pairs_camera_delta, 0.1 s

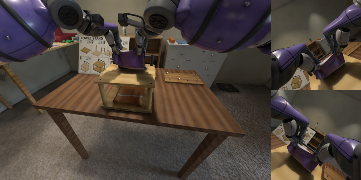R 11 -165 412, -13 49 86, -6 -87 49, 0, tips 12 37 125, 17 51 126, 4 52 126, -12 47 122. L -74 -173 424, 24 53 81, -32 84 -45, 0, tips 16 -39 126, 26 -51 126, 4 -51 126, -12 -47 122. Base. Head 0 35. Camera 362, 0 -82 -57

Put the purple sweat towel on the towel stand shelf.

R: position x=-2 y=+5 z=-1 rotation rx=+0.0 ry=+0.0 rz=-0.1 grip=+1 thumb thumb_x=+5 thumb_y=+23 thumb_z=-9 index index_x=+2 index_y=-14 index_z=-6 middle middle_x=+0 middle_y=-6 middle_z=-3 ring ring_x=+0 ring_y=+0 ring_z=+0 | L: position x=-1 y=+6 z=-1 rotation rx=+0.0 ry=+0.2 rz=+0.0 thumb thumb_x=+1 thumb_y=-25 thumb_z=-10 index index_x=-6 index_y=+15 index_z=-6 middle middle_x=+0 middle_y=+7 middle_z=-4 ring ring_x=+0 ring_y=+0 ring_z=+0 | base forward=+0 left=+0 turn_left=+0.0 | head pan=+0.1 tilt=+0.1
